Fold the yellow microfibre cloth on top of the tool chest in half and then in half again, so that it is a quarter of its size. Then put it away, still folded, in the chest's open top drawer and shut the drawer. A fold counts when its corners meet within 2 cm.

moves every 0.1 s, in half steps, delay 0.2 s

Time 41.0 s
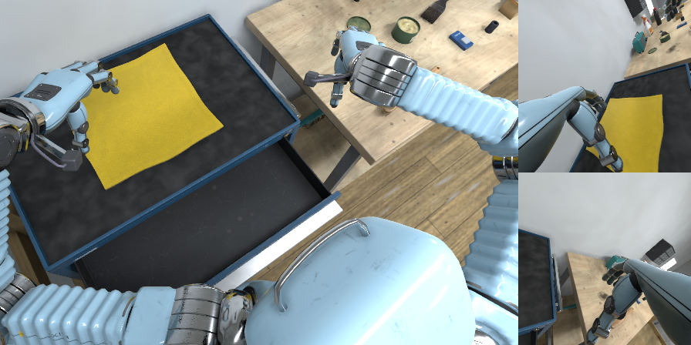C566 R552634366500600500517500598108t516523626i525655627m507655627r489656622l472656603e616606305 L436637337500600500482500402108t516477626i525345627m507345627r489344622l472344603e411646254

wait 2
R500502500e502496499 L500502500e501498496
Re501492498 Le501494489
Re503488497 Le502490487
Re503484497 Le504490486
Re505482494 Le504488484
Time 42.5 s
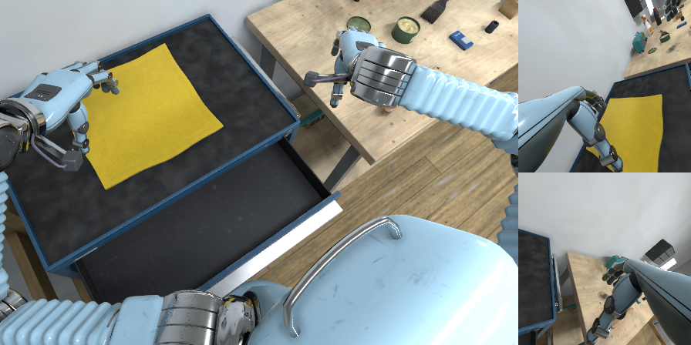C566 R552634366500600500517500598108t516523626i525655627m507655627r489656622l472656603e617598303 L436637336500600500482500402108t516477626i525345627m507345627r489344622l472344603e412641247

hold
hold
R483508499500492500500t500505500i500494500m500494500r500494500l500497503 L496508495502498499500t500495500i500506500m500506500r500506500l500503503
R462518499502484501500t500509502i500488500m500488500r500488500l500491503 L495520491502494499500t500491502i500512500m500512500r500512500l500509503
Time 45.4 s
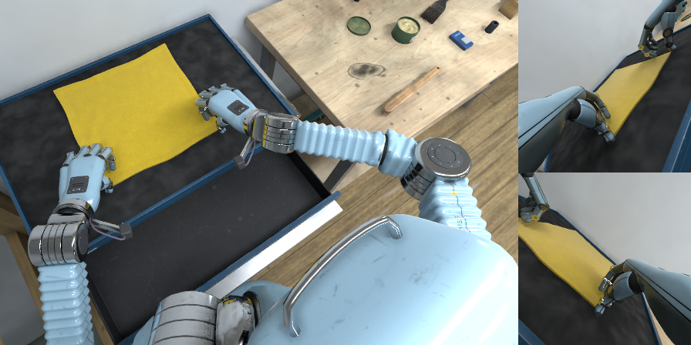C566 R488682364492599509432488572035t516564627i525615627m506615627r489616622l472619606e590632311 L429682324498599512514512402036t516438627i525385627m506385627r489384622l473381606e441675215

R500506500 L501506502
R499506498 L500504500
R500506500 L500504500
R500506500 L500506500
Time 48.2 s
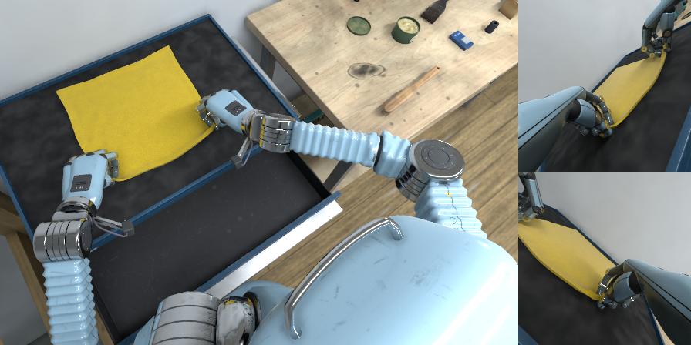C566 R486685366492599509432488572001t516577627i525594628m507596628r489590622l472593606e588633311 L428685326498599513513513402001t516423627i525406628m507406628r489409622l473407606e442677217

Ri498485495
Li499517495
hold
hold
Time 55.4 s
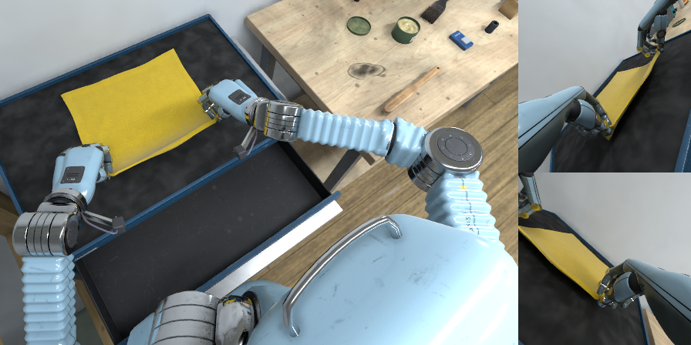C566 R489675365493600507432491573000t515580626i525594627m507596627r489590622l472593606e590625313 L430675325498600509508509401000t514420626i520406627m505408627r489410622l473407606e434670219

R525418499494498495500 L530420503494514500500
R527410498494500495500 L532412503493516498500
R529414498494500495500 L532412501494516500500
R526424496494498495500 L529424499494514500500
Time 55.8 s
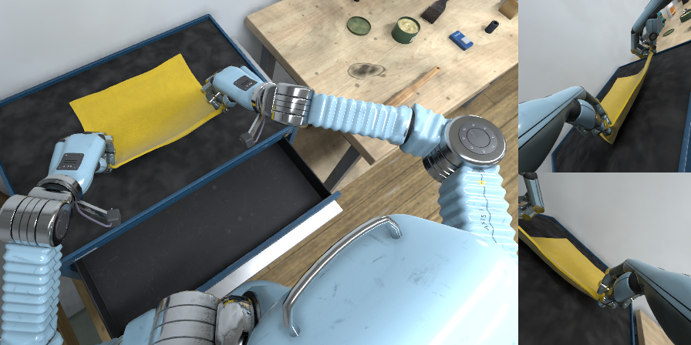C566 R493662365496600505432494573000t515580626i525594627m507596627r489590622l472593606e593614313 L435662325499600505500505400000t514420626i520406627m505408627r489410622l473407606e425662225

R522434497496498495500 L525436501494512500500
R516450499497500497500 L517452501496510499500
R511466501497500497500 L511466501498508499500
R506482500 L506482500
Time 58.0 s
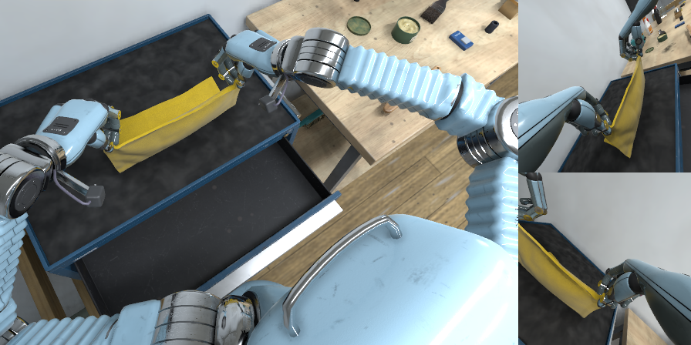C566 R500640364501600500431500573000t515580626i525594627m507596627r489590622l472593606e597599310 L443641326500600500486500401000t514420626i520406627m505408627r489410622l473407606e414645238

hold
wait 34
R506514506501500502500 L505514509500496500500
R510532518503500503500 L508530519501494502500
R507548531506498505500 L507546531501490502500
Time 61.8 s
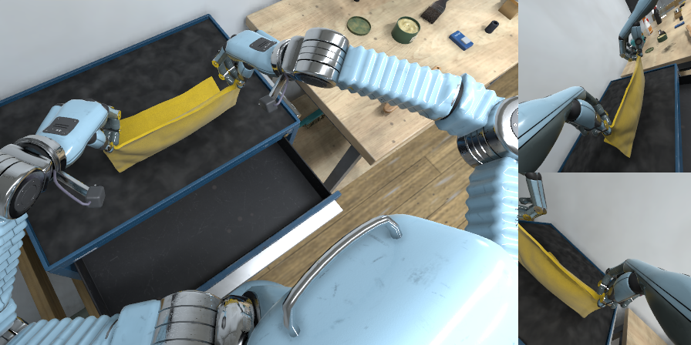C566 R500641364500600500431500573000t515580626i525594627m507596627r489590622l472593606e597599310 L443641326500600500486500401000t514420626i520406627m505408627r489410622l473407606e414645238

R500558542506498506500 L503556543501488502500
R486556550509500510500 L487556552500486500500
R473548554512500511500 L471548557500486500500
R467544556512500511500 L463544557502486501500
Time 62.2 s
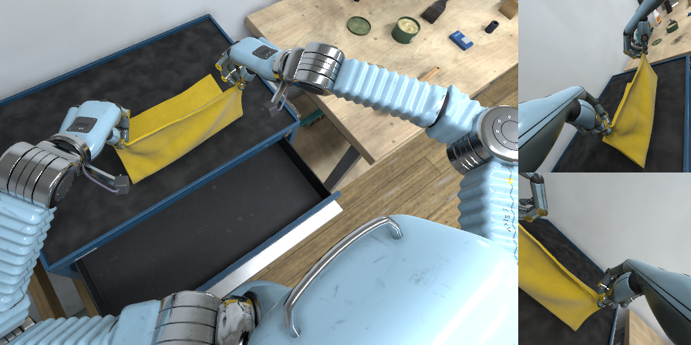C566 R500652373496600504431494572000t515580626i525594627m507596627r489590622l472593606e598606312 L444652334499600499494499400000t514420626i520406627m505408627r489410622l473407606e414647239

R465542557512500511500 L461542558502486501500
R466544554512500513500 L461544558502486499500
R466546552514500512500 L463548555502486499500
R467552548511500509500 L465552550502488501500
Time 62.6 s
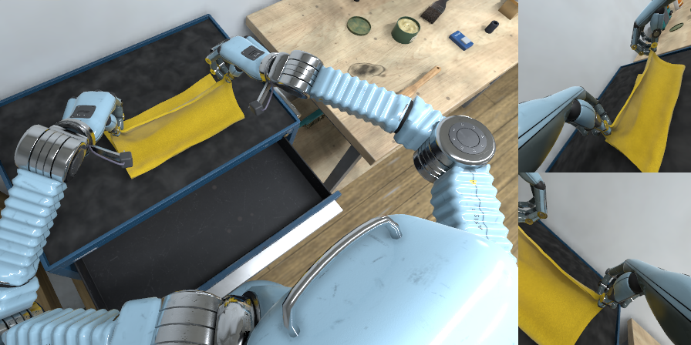C566 R492662385488599512431483571000t515580626i525594627m507596628r489590622l472593606e589617313 L435662347499600499505499400000t514420626i520406627m505408627r489410622l473407606e415648245

R469556541509502508500e432530496 L469556543502490501500
R476552532508502506500 L476552532500492500500
R487542525506500505500 L484544522500494500500
R493532517503500503500 L490534516502496501500
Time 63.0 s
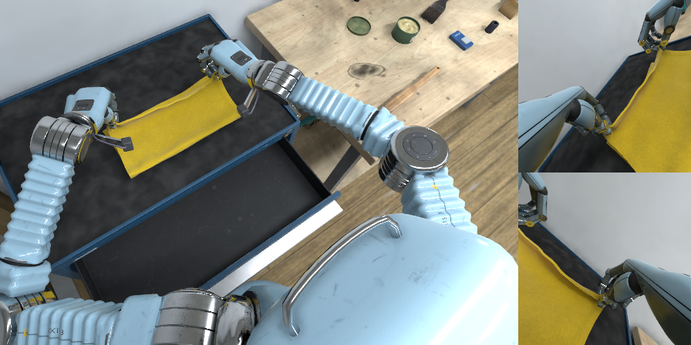C566 R485674395482597519433474569000t515580626i525594627m507596628r489590622l472593606e576625313 L428674357500600499513499401000t515420626i520406627m505408627r489410622l473407606e416652250

R493522512 L495524510
R496512507502502501500
L500502500500498500500
hold
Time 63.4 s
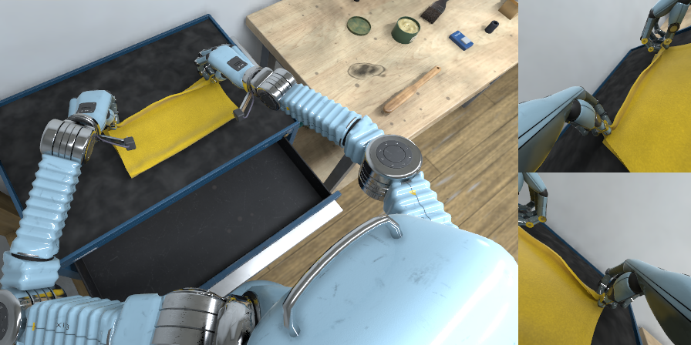C566 R483680399480596520433472569000t515580626i525594627m507596628r489590622l472593606e568630311 L426681361499600499515499401000t515420626i520406627m505408627r489410622l473407606e418655252

hold
hold
hold
hold
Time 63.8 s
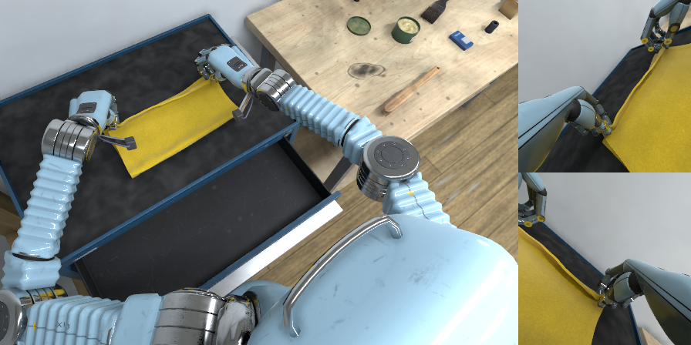C566 R483680399480596521434471569000t515580626i525594627m507596628r489590622l472593606e567630311 L426681361500600499516499401000t515420626i520406627m505408627r489410622l473407606e418655252

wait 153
L500498500
R499498502502500501500t503520491i497489496m499493497r500502500l500502500 L499496504t504479490i502514495m500507497r500498500l500498500
R497496503506500505500t502511495i499496498m500498498r500506500l500506500 L498494507t503489495i503506498m500499499r500492500l499493500
R497494503506500505500t501497501i500515501m500515500r500515501l499515502 L499494509t501504501i503483501m501481500r500481501l499481501
R497492503504500505500t501485501i500520500m500519500r500521500l500520500 L499490509t500515501i501479500m501482500r500483501l498479501
R499486502t501481501i499521500m500519500l500516500 L500486506t501519501i500478500m501481500r500488500l500483499
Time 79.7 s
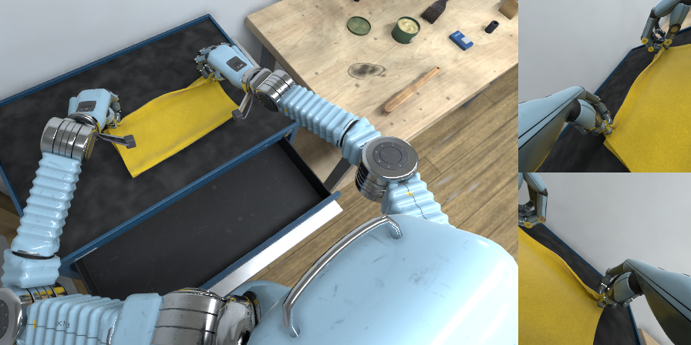C566 R483680400478595523434468568000t515580626i525595627m506597627r489592622l472595606e567631310 L426680361500600499516499401000t516419626i525406627m505407627r489407622l472405606e418655253

R500480500t500491502i500502500m500499500r500503499l501503498e504478505 L501482502t500509502i500499500m501499500r500499499l501500499
R503468495t500491501i500505500m500504500r500508500l500509499e514460510 L501470498502502499500t499512501i499495500m500493500r500490499l502493499
R502462485499500498500t499490500i500504500m500504500r500509500 L501460498502508499500t499507501i500496500m500494500r500489500l501493500
R489468464497500497500t501499499 L498468494502514499500t500501499
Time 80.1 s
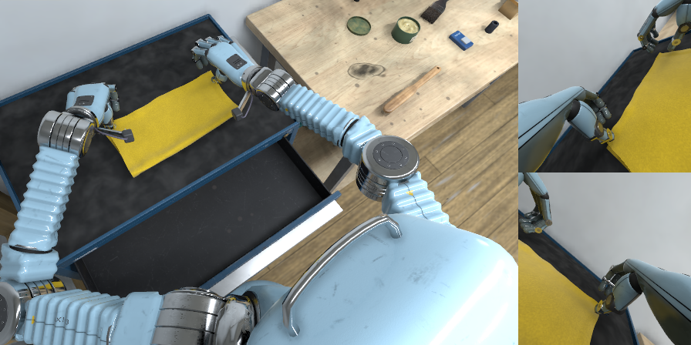C566 R482677400476594525435466568034t516565628i525615627m506615627r489611622l472614607e567629311 L425678363500600499516499401032t517434627i525385628m507387627r489391623l472385606e417653255

R477476446495502497500t500500498l500503500 L495480491504518499500t501499498r500497500
R466484435497502497500e519512500 L495488491506522498500i500499500m500499500
R458492425496500495500e508512498 L495492491506526498500
R456500417494500495500e497516497 L495496491506528498500
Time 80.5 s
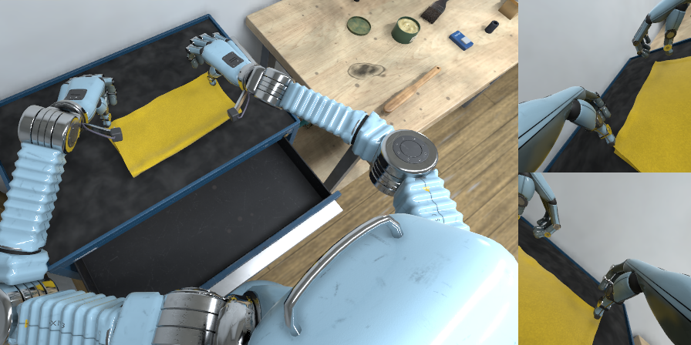C566 R479671393478595523435468569043t516560628i525619627m506619627r489620623l472622606e574628312 L425671362500600501506501400042t516440628i525381628m507381627r489380623l473378606e416650253

R455502413494502495500 L495498491506528498500
R453502414494502495500 L495500489506528498500
R451504417494500495500 L495500489506528498500
R451504417494500494500 L495500489506528498500
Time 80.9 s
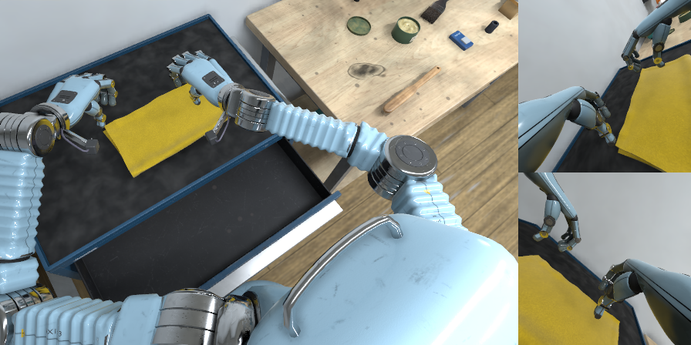C566 R470670376482596520435473571043t516559627i525619627m506619627r489620622l472623606e574632311 L424670360502600505485506401043t516441627i525381628m507381627r489380623l473378606e416650251

R453502416494500494500 L495502491506528498500
R453500414496500495500e455476497 L495502491506528498500
R453500414494502495500e451450498 L498504492506528498500
R453506416494502494500e444436494 L498508492506528500500
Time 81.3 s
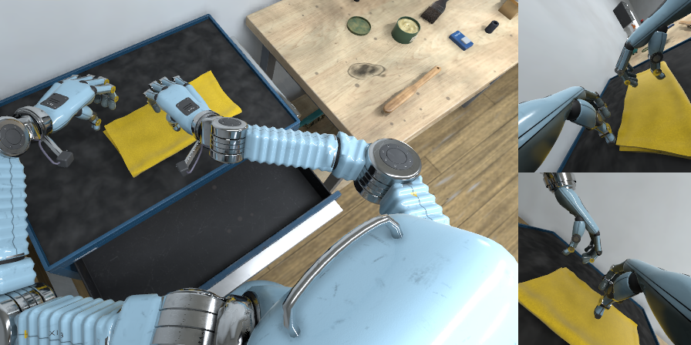C566 R459670357485598517435478573043t516559627i525619627m506619627r489620622l472623606e567632310 L423670358505599509464511407043t516441627i525381628m507381627r489380623l473378606e416652251

R453516422494500494500e435440486 L497514490504528501500
R460528439e440452483 L498526492502520499500
R474540462498502499500e450474482 L501538498502510499500
R484540482 L504542499500504500500
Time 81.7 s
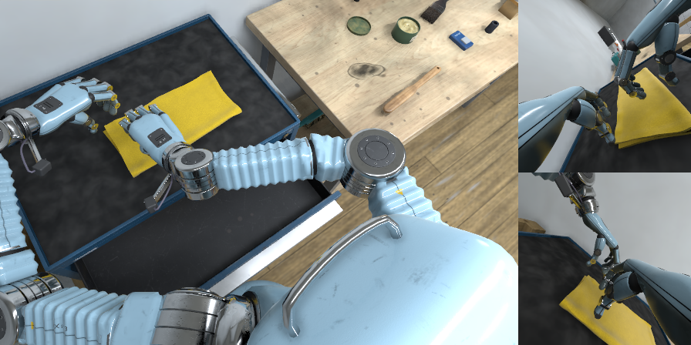C566 R449672338489599513435483574043t516559627i525619627m506619627r489620622l472623606e554621308 L422672357508599512444515418043t516441627i525381628m507381627r489380623l473378606e417653255

R488532489 L504534501500502500500
R494522494 L502522501
R499508496
hold
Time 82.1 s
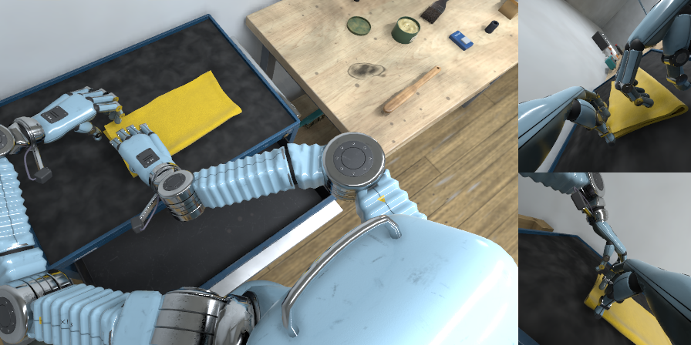C566 R444681333490599512436484575043t516559627i525619627m506619627r489620622l472623606e546620305 L422681356510599513440516422043t516441627i525381628m507381627r489380623l473378606e419657257

R502498499
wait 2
L502500499
R502502499 L508502500
R500504500 L513504500
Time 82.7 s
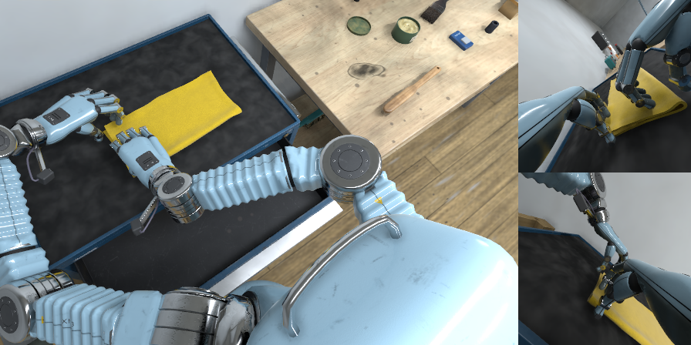C566 R444682332490599512436484575043t516559627i525619627m506619627r489620622l472623606e546620305 L422682357509599513440516422043t516441627i525381628m507381627r489380623l473378606e420657257

R500506500 L509506501
R500506500 L504508501
R500506500 L502508501
R502506499 L502506499
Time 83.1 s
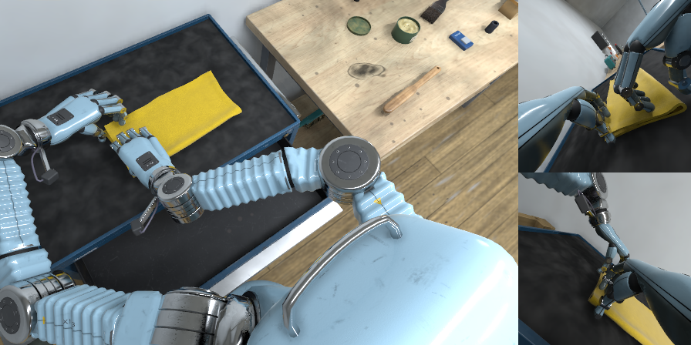C566 R443683332490599512436484575043t516559627i525619627m506619627r489620622l472623606e546621305 L424683357509599513440516422043t516441627i525381628m507381627r489380623l473378606e420658256

R500506500 L502506499
R501506502t500505499i500495500m500495500r500495500l500495500 L502506501t500495500i500505500m500505500r500505500l500505500
R499504502 L504504507503500497500
R497500505t500505499i500495500m500495500r500490500l500495500 L507502508505500496500t500491500i500505500m500505500r500505500l500505500
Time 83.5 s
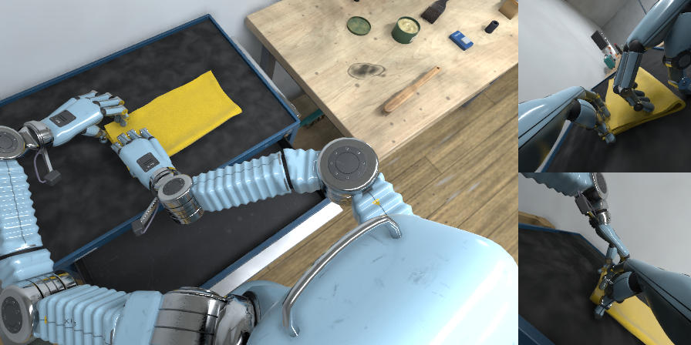C566 R443684333490599512436484575043t516559627i525619627m506619627r489620622l472623606e545622304 L424684357509599513440516422043t516441627i525381628m507381627r489380623l473378606e421659257

R495500504t500505500i500495500m500495500r500495500l500495500 L509502510505500496500t500497499i500505500m500505500r500505500l500505500
R495502504t500505501i500490500m500490500r500491500l500489500 L510504512505500496500t500495500i500511500m500511500r500511500l500510500
R495504506t500505500i500489500m500490500r500495500l500495500 L509504510505500496500t500492499i500506500m500505500r500506500l500505500
R495506506t500505500i500495500m500495500r500495500l501495500 L507504508505500496500t500493501i500505500m500505500r500505500l500505500
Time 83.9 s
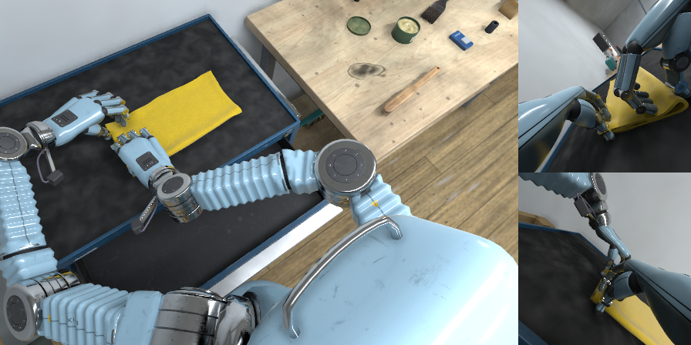C566 R443685333490599512436484575030t516566626i525613627m506613627r489611623l472616606e545622304 L425685359512598515440519422030t516434627i525387628m507387627r489386623l473384606e422660258

R497508503t500504499i500495500m500495500r500495500l501495500 L506506506505500496500t500494499i500506500m500505500r500505500l500505500
R499506502i500495500m500495500r500495500 L504506505
Rt500501499i500495500m500495500r500495500l500495500 Li500506500m500505500r500505499l500505500
Rt500502500i500495500m500495500r500495500l500495500 Lt500498500i500506500m500505500r500505499l500505500
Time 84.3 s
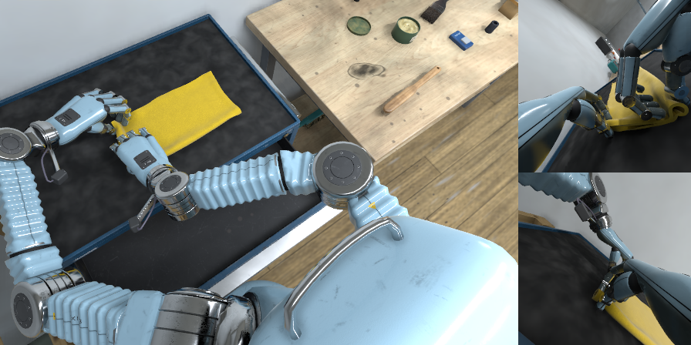C566 R442685334490599512436484575015t516573627i525604627m506604627r489605623l473608606e544623303 L427684360514597519441524423014t516426628i525396628m507396627r489395623l473392606e423662259

Rt500505500i500495500m500495500r500495500l500495500 Lt500495500i499506500m500505500r500505500l500505500
Ri500494500m500495500r500495500l500495500 Li499506500m500505500r500505500l500505500
Rt500499500i499499500m500494500r500495500l500495500 Lt500504501i499506500m500505500r500505500l500505500
Rt500504499i499498500m500499500r500496500l500496500 L501508504t500505501i500501500m500506500r500505500l500505500
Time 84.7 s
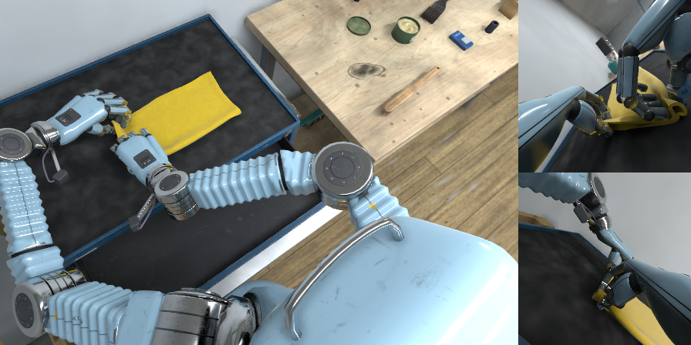C566 R441685335490599512436484575008t516576627i525600628m507600628r489598623l473601606e543623303 L427684361514597519441524423006t516425627i525402628m507402628r489402622l472399606e423662259

Rt501512496i498493498m500497498l500497500 Li500501499m500506499r500505500l500505500
R502508499499500498500t502521492i498488496m499494497 Lt500491497i499504498m500502498
Rt503525489i498484495m499491497 Lt501481494i498510497m499504498
Lt502474490i497514495m499506497
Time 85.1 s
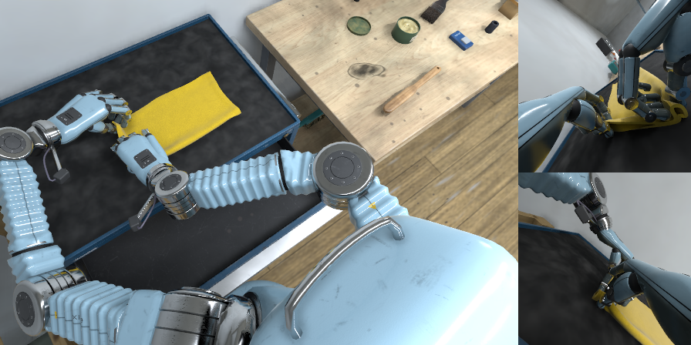C566 R441685335489599513436484575005t516578627i525599628m507599628r489593623l472596606e544623303 L428684361515597519441524423005t516427628i525404628m507407628r489408622l472405606e423662259

Rt503521490i497485495 Lt502473489i497516494m499508497
Rr500499500 Lt502474488i496517494m499510497
Lt502474488
hold
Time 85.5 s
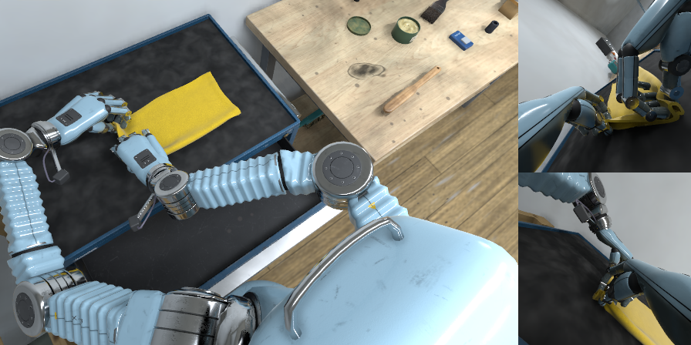C566 R442685335490599513436484575000t516582625i526598627m506599627r489593623l472595606e543623303 L427685361515597519441524423000t517422627i526405627m506406627r489410622l472407606e423662259

R499508498
Lm501509497
R502502499498498501500 L499502504
R501488504495498504500 L502486506
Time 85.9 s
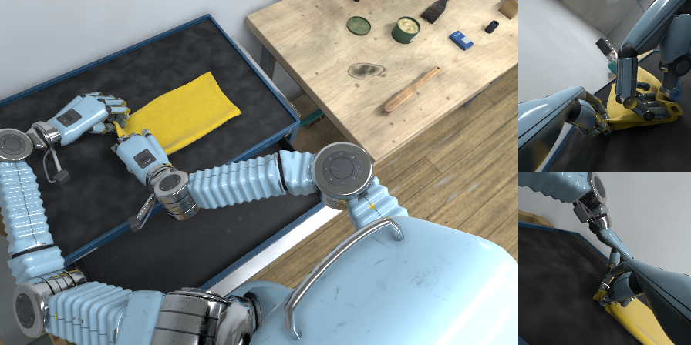C566 R441685335490599513436484575000t515582625i525598627m506599627r489593623l472595606e543623303 L427685361515597519441524423000t515422627i522404627m505406627r489410622l472407606e423663259

R505470511492498507500 L507466508499498502500
R515446523488496510500e536462520 L517440514497498503500
R526432530483496514500e545444524 L527426519495498506500
R536436537481498519500e560456526 L535428527495498506500
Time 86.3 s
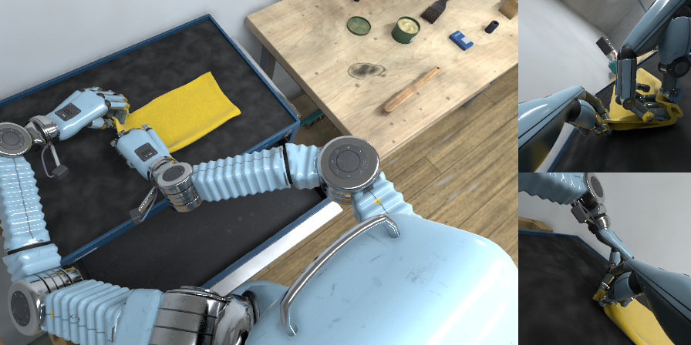C566 R442680337486599508435485575000t515582625i525598627m506599627r489592623l472595606e546621305 L428680362514597518441523422000t515422627i522405627m507406627r489410622l472407606e422661259

R546444540478498524500 L542438533495498504500
R553454544476500524500 L550446539495500504500
R560462546476500524500 L555454544495500504500
R563474550476498524500 L561466548495500504500
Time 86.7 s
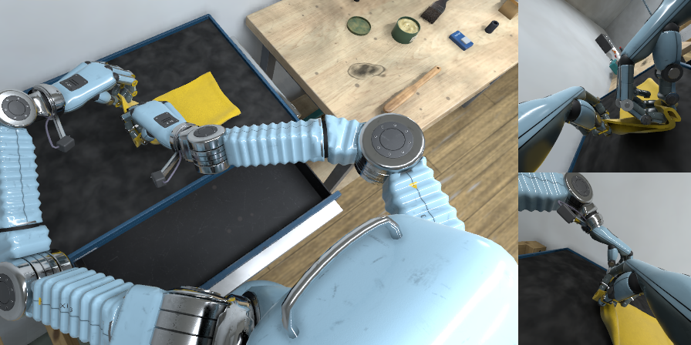C566 R450667345471596493436486576000t515582625i525598627m506599627r489592623l472595606e559613310 L436665369510599514442517421000t515422627i522405627m507406627r489410622l472407606e419653265

R564486552476498524500 L564480552497500503500
R564500552476498524500 L564496552497500503500
R563512548478498524500e533460498 L563510548495500504500
R558520547482500522500e492430494 L557522543497500503500e516500526
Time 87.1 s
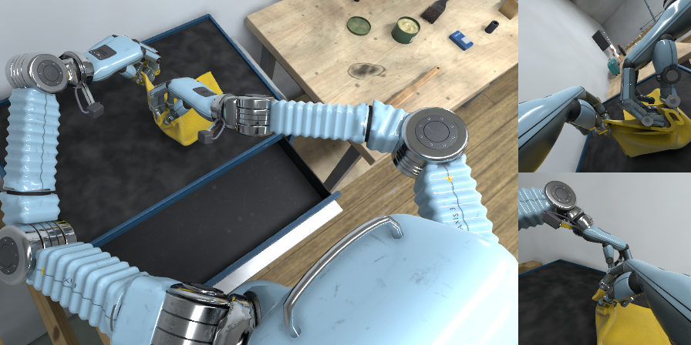C566 R463662355455586476438489578000t515583625i525598627m506599627r489592623l472595606e576612313 L450659379507599509441512420000t515422627i522405627m507406627r489410622l472407606e420646277

R556522548483500520500e470440492 L550530539499500502500e524510539
R554526548483500520500 L545540538497500503500
R555540544479498519500 L550548539497500503500
R547542536482498516500e502558506 L543548533499500502500
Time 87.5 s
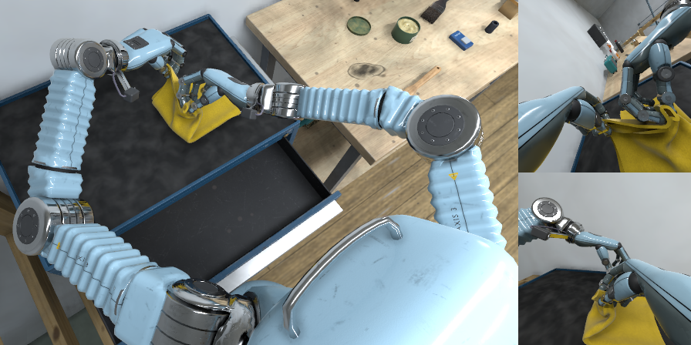C566 R475666365441573465439489579000t515583625i525598627m506599627r489592623l472595606e577602312 L461665389504600506440507420000t515422627i522405627m507406627r489410622l472407606e425646287

R535538525487498512500e511562503 L530544522499498502500
R524532516491500511500e509556501 L516534512
R514526510494500508500e500544500 L509526508500500500500
R508516506497500503500e500526500 L505516503
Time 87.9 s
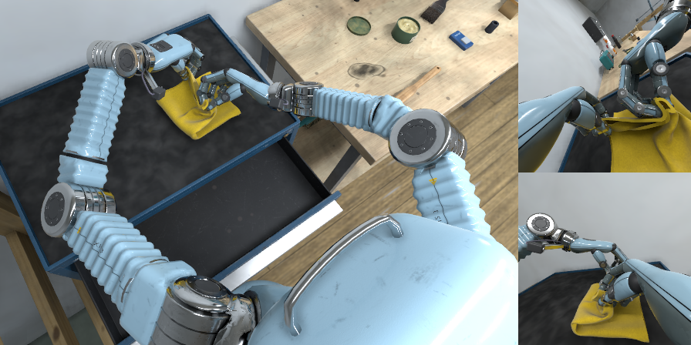C566 R484674372434560455439492579000t515583625i525598627m506599627r489592623l472595606e576612313 L470675395502600503441504420000t515422627i522405627m507406627r489410622l472407606e432649294

R502506501498502501500e502510501
Re502498499
hold
hold
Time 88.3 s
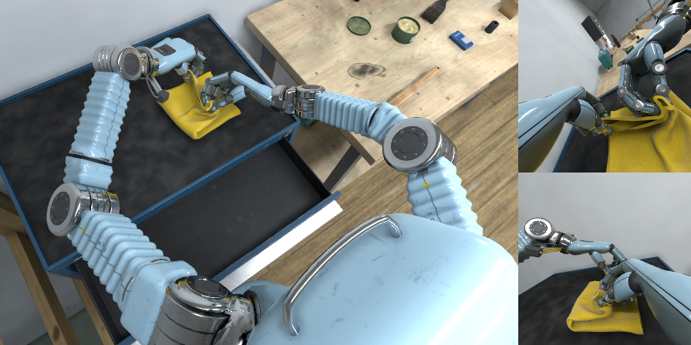C566 R485677373432557454439492579000t515583625i525598627m506599627r489592623l472595606e576618313 L470678396502600503440504420000t515422627i522405627m507406627r489410622l472407606e433651295

L500502500
hold
R501500498
hold
